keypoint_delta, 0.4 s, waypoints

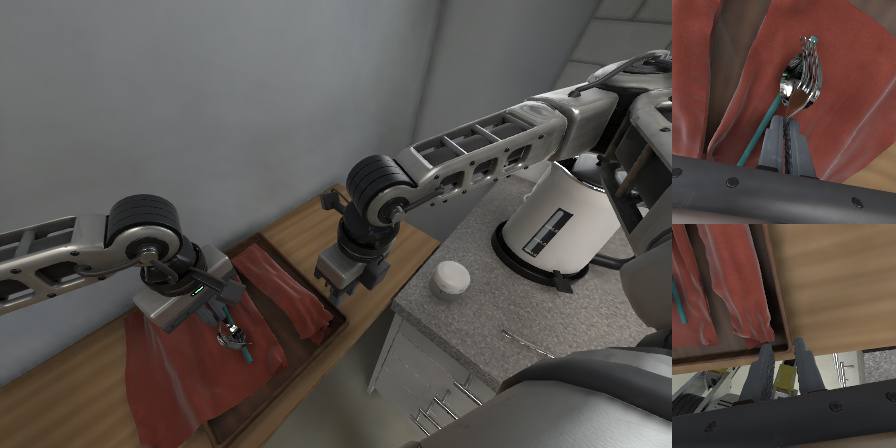R 11 371 210, -18 98 -3, 70 15 70, 22. L -203 402 185, 0 100 0, -58 0 -82, 5. Base. Head -22 45. Camera 449, 0 71 71, 100 0 0

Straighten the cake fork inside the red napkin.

R500500500 L500501495499500505499500493 B500500500 E500500
